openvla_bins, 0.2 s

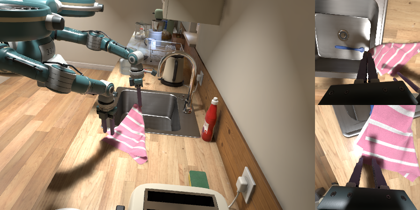R -221 119 1092, -6 81 58, 92 26 -28, 27. L -88 -11 1210, 5 90 44, 16 43 -89, 2. Camera 1576, 11 -89 -45

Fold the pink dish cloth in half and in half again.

126 134 132 128 132 128 73 128 128 128 128 128 128 14
